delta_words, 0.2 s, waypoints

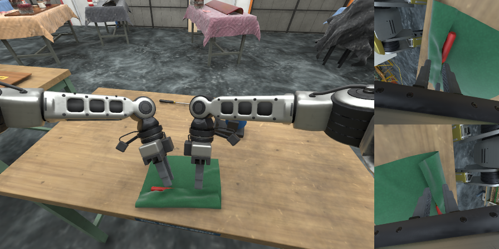R 32 420 219, -5 83 -55, -8 -56 -83, 24. L -54 418 224, 33 77 -55, 7 56 82, 24. Base. Camera 1321, 0 68 73, 100 0 0

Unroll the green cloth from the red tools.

R right 11 up 14 away 20 tipaway 9 tipright 1 L left 10 up 13 away 24 tipaway 10 cw 3 tipleft 5 B500500500
